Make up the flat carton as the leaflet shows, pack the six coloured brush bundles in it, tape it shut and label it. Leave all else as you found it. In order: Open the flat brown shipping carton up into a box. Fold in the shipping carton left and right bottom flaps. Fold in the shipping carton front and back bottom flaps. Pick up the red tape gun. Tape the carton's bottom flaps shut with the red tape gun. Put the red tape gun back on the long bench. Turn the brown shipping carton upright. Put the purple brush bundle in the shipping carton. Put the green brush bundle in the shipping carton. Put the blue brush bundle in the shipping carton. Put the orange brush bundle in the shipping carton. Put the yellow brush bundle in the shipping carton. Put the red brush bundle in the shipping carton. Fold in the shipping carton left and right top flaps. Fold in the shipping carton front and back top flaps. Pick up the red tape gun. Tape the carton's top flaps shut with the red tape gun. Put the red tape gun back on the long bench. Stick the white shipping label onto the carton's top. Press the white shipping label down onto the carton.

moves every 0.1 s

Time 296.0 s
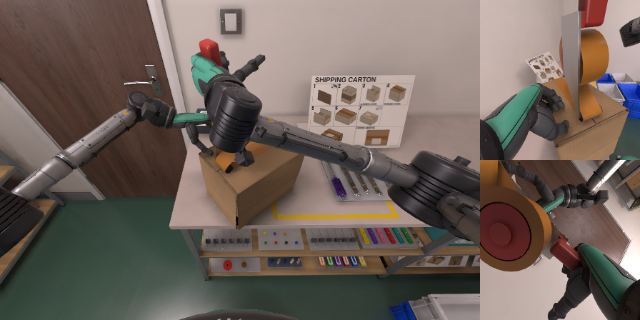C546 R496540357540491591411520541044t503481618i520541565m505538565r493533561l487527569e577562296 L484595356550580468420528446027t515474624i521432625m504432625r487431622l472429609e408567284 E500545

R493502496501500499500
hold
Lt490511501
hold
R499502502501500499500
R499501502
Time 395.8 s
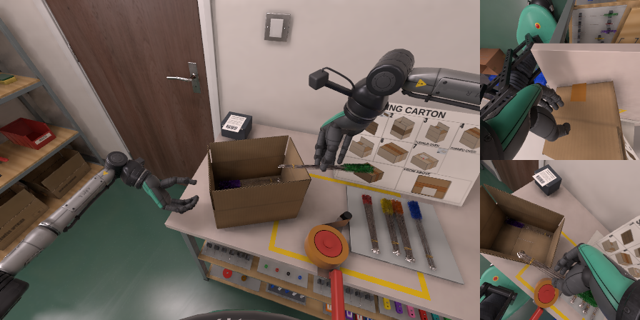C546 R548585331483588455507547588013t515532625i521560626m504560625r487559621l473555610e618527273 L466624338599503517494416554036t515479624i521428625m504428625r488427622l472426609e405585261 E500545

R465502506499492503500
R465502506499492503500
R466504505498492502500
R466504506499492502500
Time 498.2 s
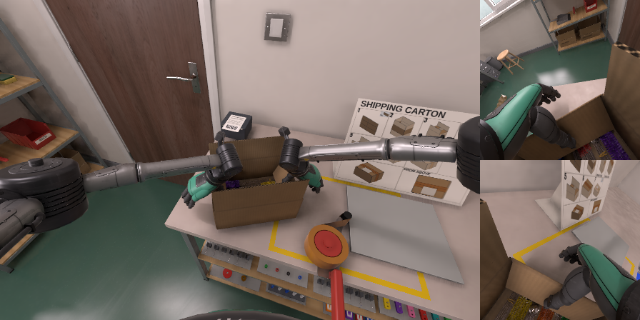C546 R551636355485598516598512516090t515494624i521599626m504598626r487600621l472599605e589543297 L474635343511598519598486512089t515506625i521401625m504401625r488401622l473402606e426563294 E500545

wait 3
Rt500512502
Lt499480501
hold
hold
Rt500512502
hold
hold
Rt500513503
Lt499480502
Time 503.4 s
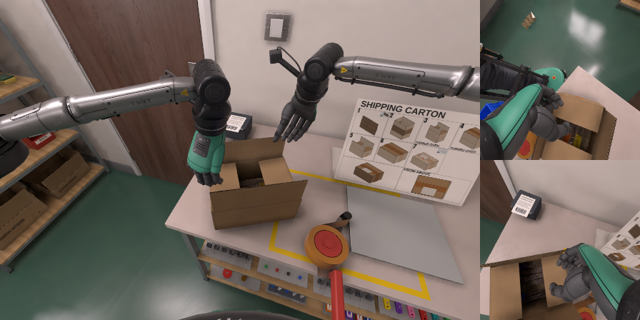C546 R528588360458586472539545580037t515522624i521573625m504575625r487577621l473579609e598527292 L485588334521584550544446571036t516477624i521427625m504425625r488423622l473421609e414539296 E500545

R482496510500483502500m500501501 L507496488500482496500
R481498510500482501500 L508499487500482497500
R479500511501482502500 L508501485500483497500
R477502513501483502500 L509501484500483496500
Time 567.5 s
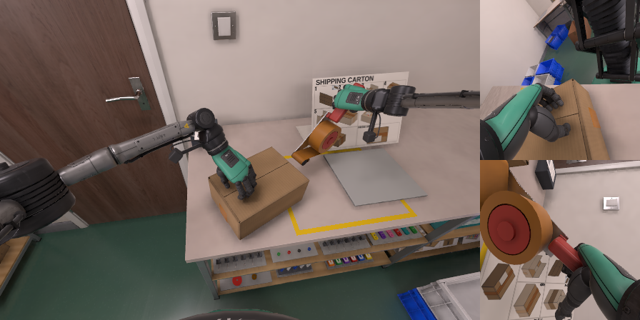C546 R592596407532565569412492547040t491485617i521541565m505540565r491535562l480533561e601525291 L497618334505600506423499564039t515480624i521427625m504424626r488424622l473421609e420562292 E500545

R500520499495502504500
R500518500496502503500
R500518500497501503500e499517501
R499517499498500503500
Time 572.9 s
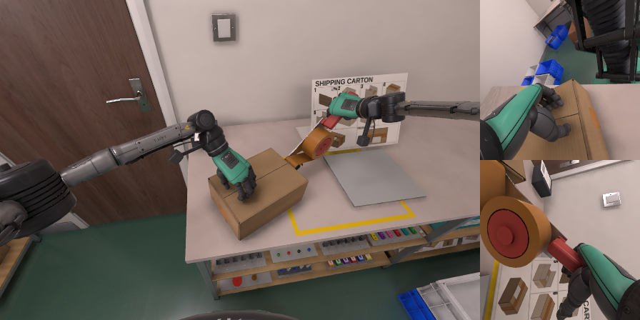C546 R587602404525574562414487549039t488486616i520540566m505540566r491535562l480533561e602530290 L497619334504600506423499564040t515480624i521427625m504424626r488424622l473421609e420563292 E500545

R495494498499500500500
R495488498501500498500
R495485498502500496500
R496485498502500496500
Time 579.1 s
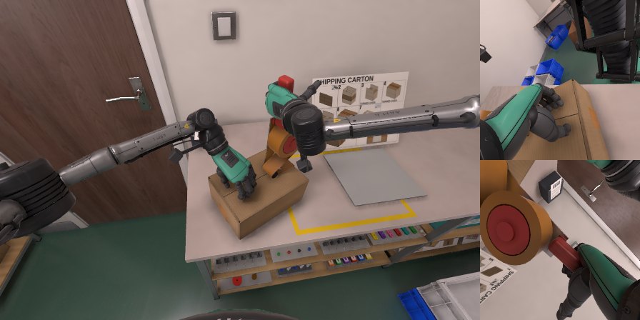C546 R535562370553502585418526551039t488486616i520540565m505540565r491535562l480533561e602520289 L497618334505600507423499564040t515480624i521427625m504424626r488424622l473421609e420563293 E500545

R488503492
R489503493
R492504495
hold
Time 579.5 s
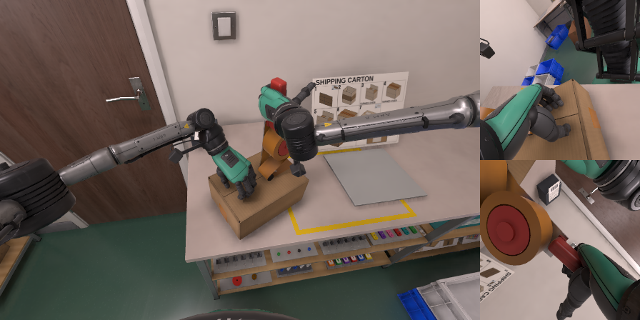C546 R532562368553501585418527551039t488486616i520540565m505540565r491535562l480533561e599521291 L497618335505600507423499564040t515480624i521427625m504424626r488424622l473421609e420563293 E500545

hold
hold
L500501500
L500496499
L501492499
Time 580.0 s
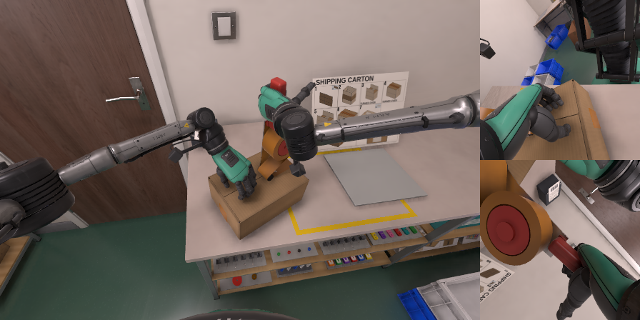C546 R532562368553501585418527551039t488486616i520540565m505540565r491535562l480533561e599521291 L497617334504600507423499564042t515481625i521425625m504424626r488424622l473421609e419562292 E500545

L500489500t500501500i500499500
hold
L500497501
hold
hold
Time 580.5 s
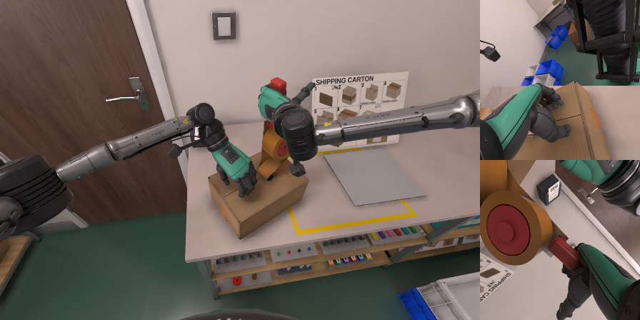C546 R532562368553501585418527551039t488486616i520540565m505540565r491535562l480533561e599521291 L497614334504600507423499564043t514482625i521424625m504424626r488424622l473421609e419561293 E500545

L500500500
hold
L498499501498497499500t501494500i500505500m500506500r500505500l500504500
L496498504494492498500
L493497506492488498500m500506500r500505500l500504500
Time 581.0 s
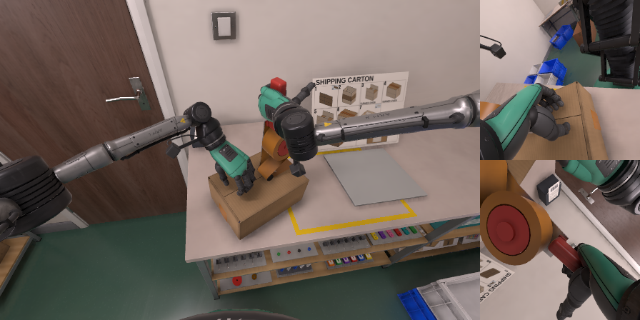C546 R532562368553501585418527551039t488486616i520540565m505540565r491535562l480533561e599521291 L496614335505600502419503558033t515477625i521428625m504429626r488428622l473425609e419561293 E500545

L493496506491487497500t500499500i501500500m500501500r500504500l500505500
L493497506491487497500t500490498i500505499m500503499
L493498507491486497500t500498500i500502500m500502500l500501500
L493497507491486497500t500493498i500503499m500503499l500501500
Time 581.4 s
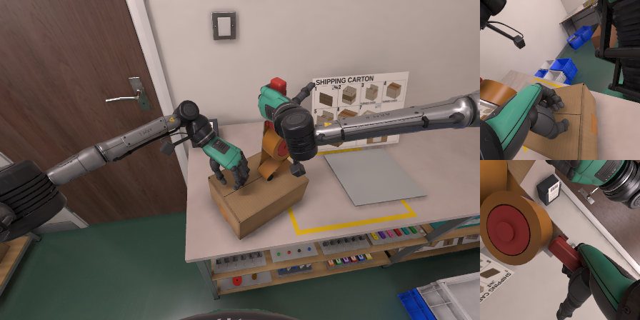C546 R532562368553501585418527551039t488486616i520540565m505540565r491535562l480533561e599521291 L493612337510599490409513540025t515472624i521432625m504432625r488431622l472428609e416562291 E500545

L493497506491487497500t501485496i500508499m500505499
L494498506491487497500t500503500i500500501m500499500
L495500507491487497500m500498501
L495500507492486497500t499511503i500496501
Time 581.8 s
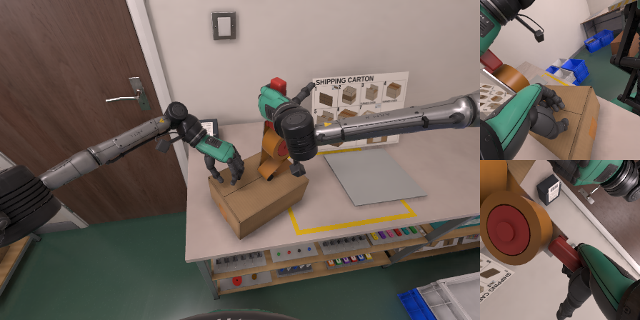C546 R532562368553501585418527551039t488486616i520540565m505540565r491535562l480533561e599521291 L491612339517596480404521520025t515472623i521432626m504432625r488431622l472429609e414564289 E500545

L495500507492486497500
L495501507491487497500
L495501509491487497500
L495501509491487497500
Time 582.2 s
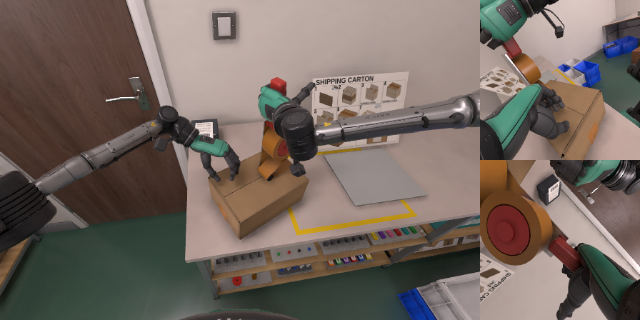C546 R532562368553501585418527551039t488486616i520540565m505540565r491535562l480533561e599521291 L490612342526593473404527498028t515475625i521432625m504432626r488431622l472429609e413565287 E500545

L494501509491487497500
L494502509491487497500
L495502509492486497500
L496503508492486497500
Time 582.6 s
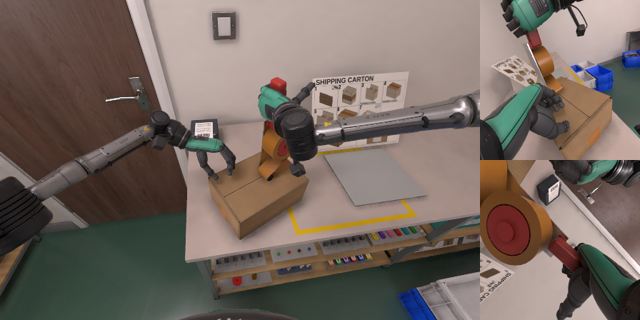C546 R532562368553501585418527551039t488486616i520540565m505540565r491535562l480533561e599521291 L488612346536587467407529476028t515475625i521432625m504432626r488431622l472429609e411566286 E500545

L496503507491487497500
L496503506491487497500
L497503504491487497500
L499504502493489498500
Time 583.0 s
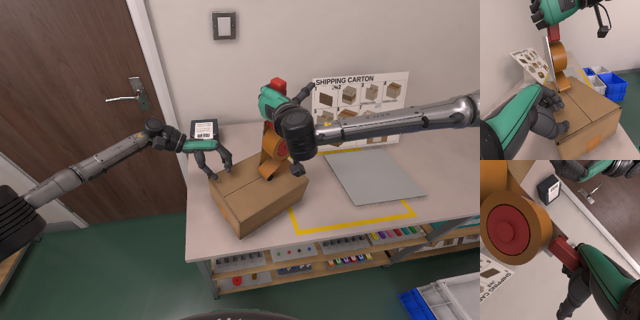C546 R532562368553501585418527551039t488486616i520540565m505540565r491535562l480533561e599521291 L487613348546581464415528455028t515475625i521432625m504432626r488431622l472429609e409568283 E500545

L500506501
L501508500499498500500
L502508500
L502507500
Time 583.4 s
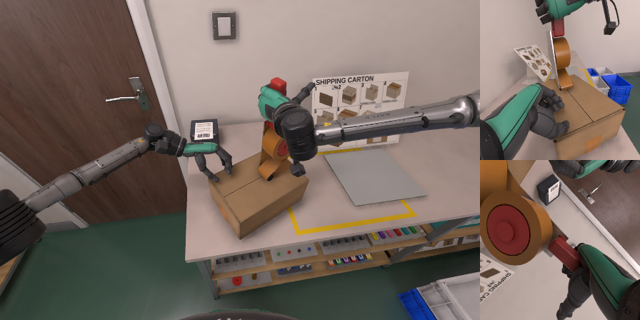C546 R532562368553501585418527551039t488486616i520540565m505540565r491535562l480533561e599521291 L487616348548580464417528452027t515474625i521432625m504432626r488431622l472429609e409569282 E500545

L502506500
L501506500
L501507499
L502507499
L502507499t497502500
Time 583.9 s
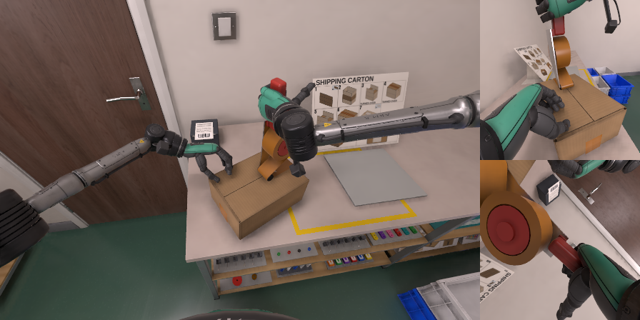C546 R532562368553501585418527551039t488486616i520540565m505540565r491535562l480533561e599521291 L488617348548580464417528452026t518473624i521432625m504432626r488431621l472429609e410570283 E500545

Lt496502500r499500500
Lt495503500
hold
R498504499 Lt495503500
R494504496 Lt494503500
R490504494
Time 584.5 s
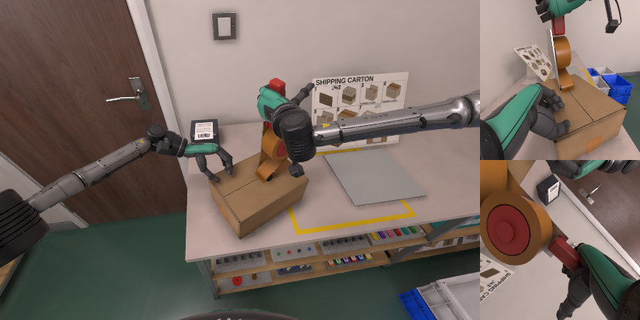C546 R531562367553501585418527551039t488486616i520540565m505540565r491535562l480533561e598521292 L488617348548580464417528452027t517474624i521432625m504432626r488432621l472429609e410570283 E500545

R489504493e488499507
R489504493 Lt493503501
R489504493 Lr500499501
R489504494
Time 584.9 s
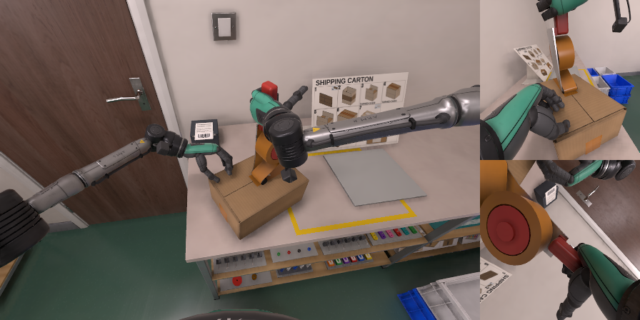C546 R526562364553501585418527551039t488486616i520540565m505540565r491535562l480533561e595520294 L488617348548580464417528452027t517474624i521432625m504432626r487432621l472429609e410570283 E500545

R489504494 Lt492503500
R489504494
R489504493 Lt491504500
R489504493 Lr499498501
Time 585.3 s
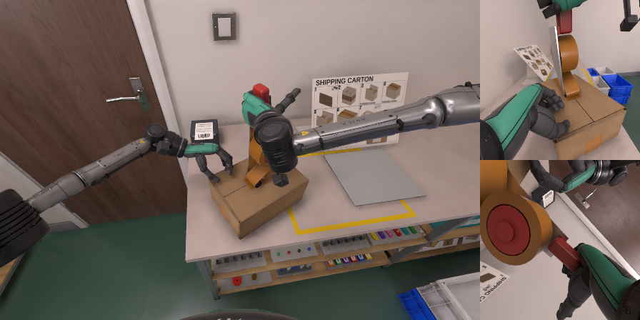C546 R521562361553501585418527551039t488486616i520540565m505540565r491535562l480533561e592521296 L488617348548580464417528452027t517474624i521432625m504432626r488432622l472429609e410570283 E500545

R489504493 Lt491504500
R490503493 Lt491504500
R489503493501500498500 Lt491504500
R489503494
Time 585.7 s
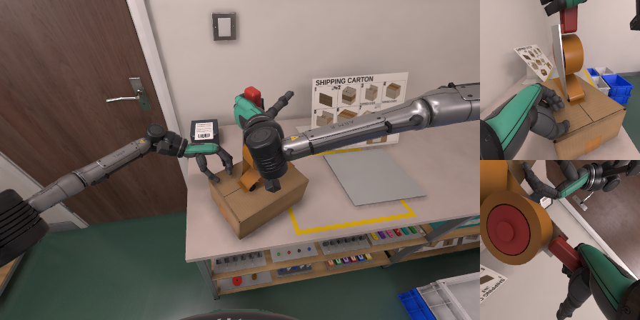C546 R517562358553500585418527551039t488486616i520540565m505540565r491535562l480533561e588521298 L488617348548580464417528452027t516474624i521432625m504432626r487432622l472429609e410570283 E500545

R488503493 Lt490504500r500498500
R488503493e485501506
R488503493
R489503493 Lt490505500r501500500
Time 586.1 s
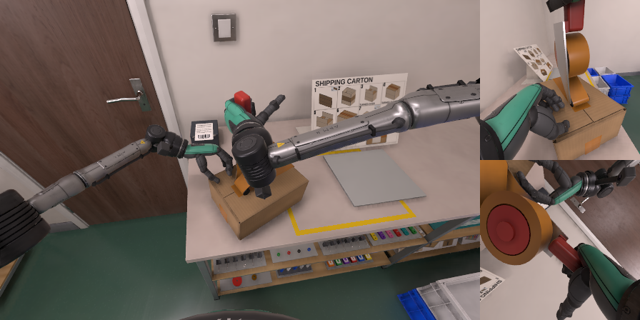C546 R512563355553500585419527551039t488486616i520540565m505540565r491535562l480533561e583522300 L488618348548580464417528452027t516474624i521432625m504432626r487430622l472429609e410570283 E500545

R489503493501500499500 Lr500501500
R489503494501500498500
R489503495 Lt489505500r500501500
R489503494
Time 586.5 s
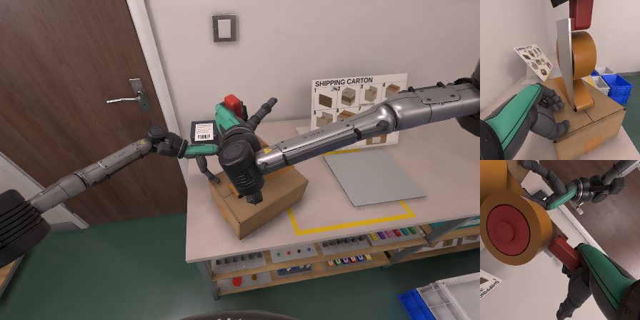C546 R508563352553498585419528551039t488486616i520540565m505540565r491535562l480533561e579523302 L488618348547580464417527452027t516474624i521432625m504432626r487431622l472429609e410570283 E500545

R489503493
R489503493501500498500
R489503494e483500504
R489503494
